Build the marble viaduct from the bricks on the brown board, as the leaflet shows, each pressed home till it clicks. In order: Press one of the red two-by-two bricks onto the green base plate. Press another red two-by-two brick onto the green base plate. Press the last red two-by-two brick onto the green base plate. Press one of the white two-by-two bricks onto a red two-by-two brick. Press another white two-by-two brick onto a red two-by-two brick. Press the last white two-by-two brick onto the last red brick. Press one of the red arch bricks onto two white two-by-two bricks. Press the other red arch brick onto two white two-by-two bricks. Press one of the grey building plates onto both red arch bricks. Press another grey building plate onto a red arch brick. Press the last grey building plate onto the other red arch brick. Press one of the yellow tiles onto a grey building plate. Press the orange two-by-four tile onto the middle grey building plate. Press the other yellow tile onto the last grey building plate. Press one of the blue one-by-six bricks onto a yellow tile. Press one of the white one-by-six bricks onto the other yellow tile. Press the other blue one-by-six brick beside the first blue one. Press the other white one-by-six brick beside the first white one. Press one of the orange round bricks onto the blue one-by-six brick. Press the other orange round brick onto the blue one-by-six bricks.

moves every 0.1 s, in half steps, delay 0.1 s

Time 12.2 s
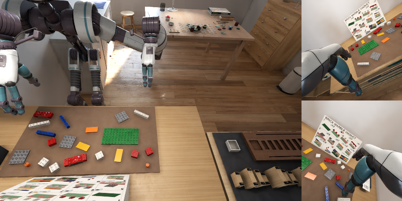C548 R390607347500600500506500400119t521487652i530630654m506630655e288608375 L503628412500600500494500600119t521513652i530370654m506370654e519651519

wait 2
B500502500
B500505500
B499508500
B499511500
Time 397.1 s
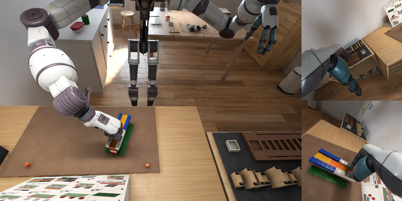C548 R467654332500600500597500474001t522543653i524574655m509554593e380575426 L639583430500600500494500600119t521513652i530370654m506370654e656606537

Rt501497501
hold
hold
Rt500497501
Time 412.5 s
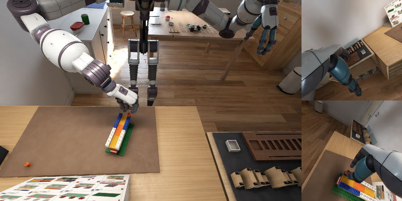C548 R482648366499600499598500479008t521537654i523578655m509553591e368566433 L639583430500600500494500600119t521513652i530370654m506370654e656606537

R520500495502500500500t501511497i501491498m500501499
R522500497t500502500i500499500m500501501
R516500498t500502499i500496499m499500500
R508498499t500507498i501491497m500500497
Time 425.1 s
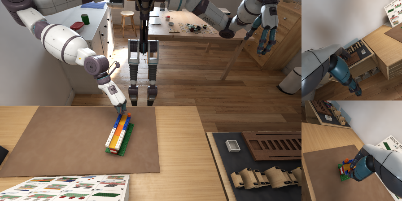C548 R469653369501600501561500421002t521543653i524575655m509555583e357564443 L639583430500600500494500600119t521513652i530370654m506370654e656606537

R500502500
R500502500
R500506500
R500506500
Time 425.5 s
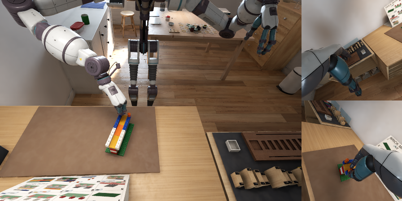C548 R470654369501600500561499421002t521543653i524575655m509555583e357564443 L639583430500600500494500600119t521513652i530370654m506370654e656606537

R500506500i501494498m500500499
R500504500
hold
hold
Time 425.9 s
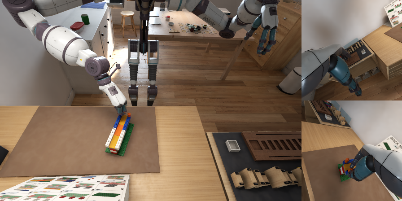C548 R470654369501600500561499421001t521543653i524574655m509555582e357565443 L639583430500600500494500600119t521513652i530370654m506370654e656606537

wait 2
R500506500
hold
R500506500
hold
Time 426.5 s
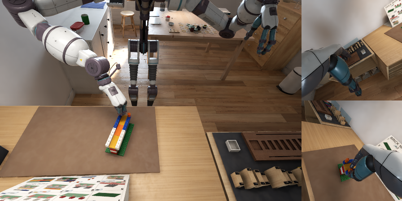C548 R470655369501600499561499421001t521543653i524574654m509555582e357565443 L639583430500600500494500600119t521513652i530370654m506370654e656606537

hold
hold
hold
R498506500
R498508500
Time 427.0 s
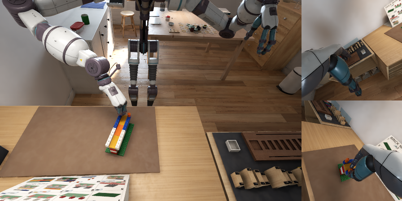C548 R470655369501600499561499421001t521543653i524574654m509555582e357565443 L639583430500600500494500600119t521513652i530370654m506370654e656606537

hold
hold
R500506500500500500500
hold
hold
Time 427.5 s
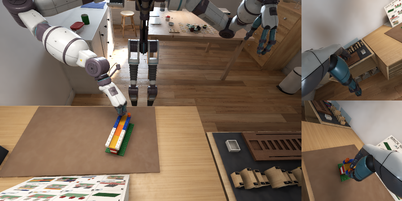C548 R470655369501600499561499421001t521543653i524574654m509555582e357565443 L639583430500600500494500600119t521513652i530370654m506370654e656606537

R498504500
R498502500
R500500500
R500498500
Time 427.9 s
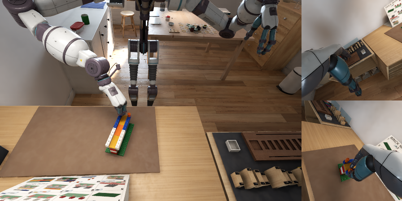C548 R470655369501600499561499421002t521543653i524574654m509555582e357565443 L639583430500600500494500600119t521513652i530370654m506370654e656606537

Ri501496499
Rt501505499i500497500m500500501
Rm500500502
Rm500500503
hold
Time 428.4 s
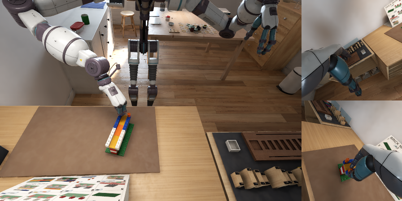C548 R470655369501600499561499421002t521543654i524575655m509555584e357565443 L639583430500600500494500600119t521513652i530370654m506370654e656606537

hold
hold
R500498500
R500494500
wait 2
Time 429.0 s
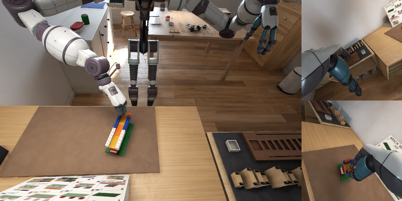C548 R470654369501600499561499421002t521543654i524575655m509555585e357565443 L639583430500600500494500600119t521513652i530370654m506370654e656606537

hold
R500498500
hold
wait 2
R502498502490500503500
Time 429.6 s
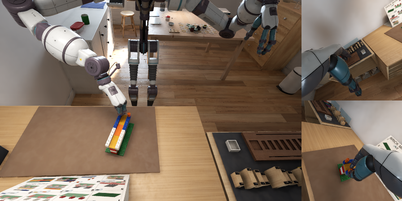C548 R470654369501600499561499421002t521543654i524575655m509555585e357565443 L639583430500600500494500600119t521513652i530370654m506370654e656606537

R502496504483500506500
R502498504487500506500
hold
R500502498498500500500
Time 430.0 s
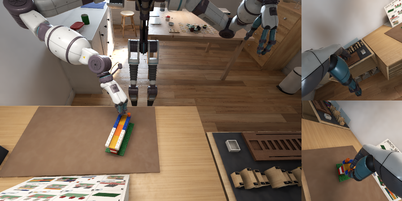C548 R470653369497600491561495421002t522543654i524575655m509555585e357567444 L639583430500600500494500600119t521513652i530370654m506370654e656606537

R500506500
R500506500
hold
hold
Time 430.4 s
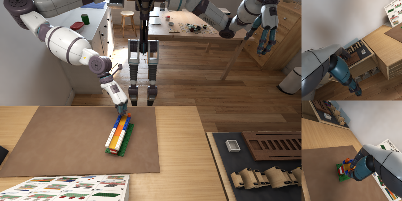C548 R470654369497600491561494421002t522543654i524575655m509555585e357567444 L639583430500600500494500600119t521513652i530370654m506370654e656606537

R498500500
hold
R500500500
hold
hold
R500500500
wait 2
R500502500
Rt500504499
R500502500
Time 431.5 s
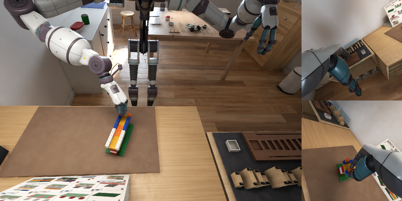C548 R470655369497600491561494421002t521543654i524575655m509555585e357568444 L639583430500600500494500600119t521513652i530370654m506370654e656606537

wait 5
R500502498
hold
R500504498
hold
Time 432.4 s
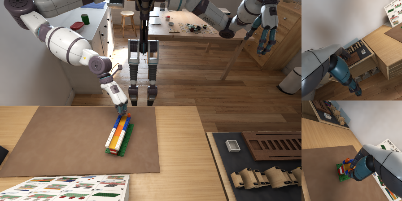C548 R470655369497600491561494421002t521543654i524575655m509555585e357568444 L639583430500600500494500600119t521513652i530370654m506370654e656606537

Ri501495499
Rt500505498i501494498
Rm500500499
Rm500500498
hold
Rm500500498
hold
R500502500t500504499i501496499
R500504500m500500501
R500506500m500500502
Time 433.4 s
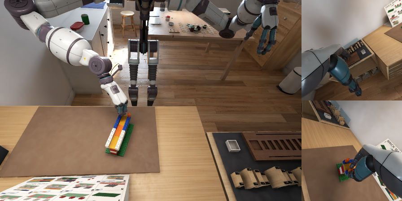C548 R470655368497600491561494421001t521543653i524574655m509555582e357568444 L639583430500600500494500600119t521513652i530370654m506370654e656606537

Ri500496499
hold
Rt500505499i500495499
Rt501505499
Rm500500499
hold
Rm500500498
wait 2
R498502498
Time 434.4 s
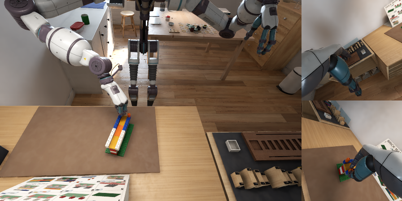C548 R470655369497600491561494421001t521543653i524574655m509555582e357568444 L639583430500600500494500600119t521513652i530370654m506370654e656606537

R500500498e500492498
R500498498
R500496498
Rt501504499i501496499m500500501
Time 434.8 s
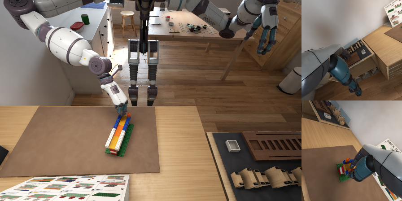C548 R470655368497600491561494421002t521543653i524574655m509555582e357567444 L639583430500600500494500600119t521513652i530370654m506370654e656606537

Rm500500502
hold
Rm500500502
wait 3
R500502502
hold
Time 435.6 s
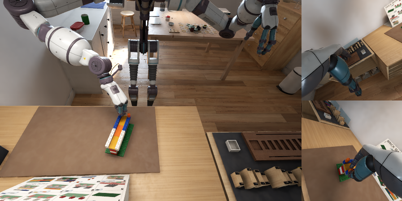C548 R470655368497600491561494421002t521543653i524574655m509555585e357567444 L639583430500600500494500600119t521513652i530370654m506370654e656606537

R500502500
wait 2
Rt501503499i500497499
Rt500501500i500499500
Rt500499500i500501500
hold
Rt500499500i500501500
Rt500499500i500501500
Rt500497500i499503500
Rt500496500i499504500
Rt500498500m500500502
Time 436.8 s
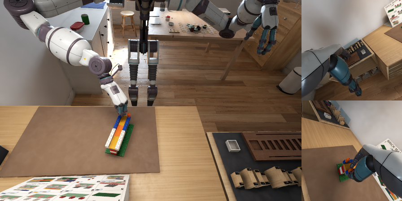C548 R470655368497600491561494421005t521541653i524576655m509555585e357567444 L639583430500600500494500600119t521513652i530370654m506370654e656606537

Ri500501500m500499504
R500498500m500498505
Rm500499504
R500496500
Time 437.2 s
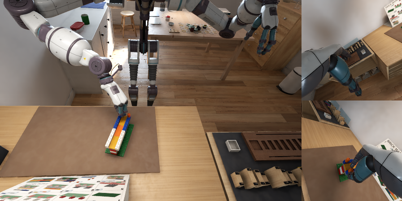C548 R470655368497600491561494421008t521538653i523579655m509554588e357567444 L639583430500600500494500600119t521513652i530370654m506370654e656606537

R500484500m500501502
R500472500m499501502
R500466500
R500468500
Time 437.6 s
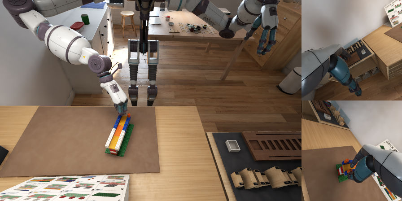C548 R470652368497600490561494421008t521538653i523579655m509554591e357566444 L639583430500600500494500600119t521513652i530370654m506370654e656606537

R500480500m500500501
hold
hold
hold
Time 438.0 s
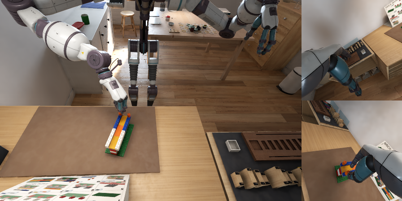C548 R470648368497600491561494421008t521538653i524579655m508554593e356564444 L639583430500600500494500600119t521513652i530370654m506370654e656606537

R507500491506500499500t500502500i500496500
R512500482512500496500i500496499
R513500478512500496500t501508498i501491497m500500498e519484477
R512500480510500497500t500502500i500498500m501500500
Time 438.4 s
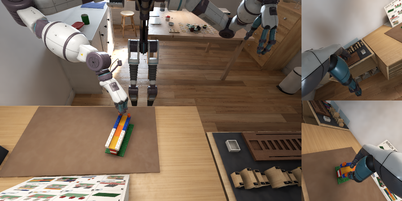C548 R471648366499600496561497421005t521540653i524575655m508554593e358563442 L639583430500600500494500600119t521513652i530370654m506370654e656606537

R508498487508500497500t501504499i501496499m500500499
R503500494t501506498i501493498m500500496
Rt500499500i500501500m500500501
Ri499505501m500500502
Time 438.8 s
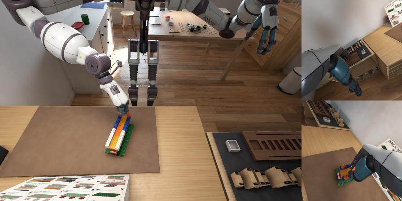C548 R473648364500600500561500421000t522546652i525568653m509554590e360561439 L639583430500600500494500600119t521513652i530370654m506370654e656606537

Rt499495502i499506502
hold
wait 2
R498502500
R498504498
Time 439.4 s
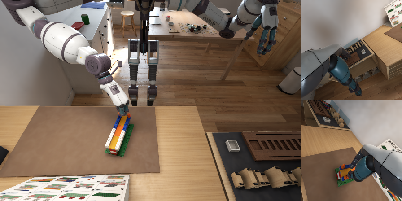C548 R473648364500600500561500421003t521541653i524574655m509554593e360561439 L639583430500600500494500600119t521513652i530370654m506370654e656606537

R498504498
R500506500
R500508500
R500508500
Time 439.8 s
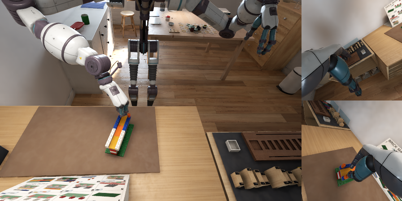C548 R473649364500600500561500421003t521541653i524574655m509554593e360562439 L639583430500600500494500600119t521513652i530370654m506370654e656606537

R500506500
R500506502
hold
R500506502
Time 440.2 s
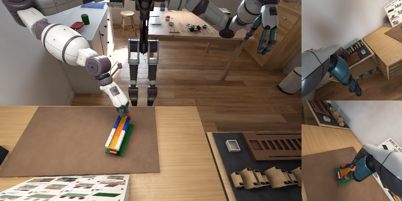C548 R473650364500600500561500421003t521541653i524574655m509554593e361562439 L639583430500600500494500600119t521513652i530370654m506370654e656606537

hold
hold
R500506500t500501500
hold
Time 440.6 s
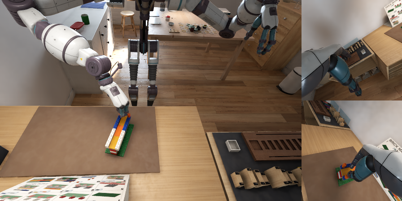C548 R473650364500600500561500421003t521541653i524574655m509554593e361563439 L639583430500600500494500600119t521513652i530370654m506370654e656606537

hold
R500502500
R500500500
R500494500t501501499
R500488500
R500480500t500499500
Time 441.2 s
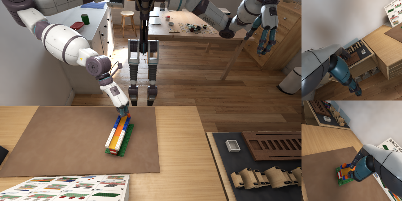C548 R473650364500600500561500421002t521542653i524574655m509554593e360563439 L639583430500600500494500600119t521513652i530370654m506370654e656606537

R500480500
R500486500
hold
hold
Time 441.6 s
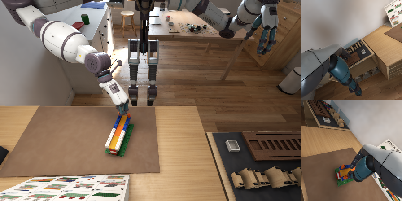C548 R473646364500600500561500421003t521541653i524574655m509554593e360561440 L639583430500600500494500600119t521513652i530370654m506370654e656606537

hold
R500486500t500497500i499504500
R498468502t500493500i499507500
R491450509t500493500i499508500e487470510
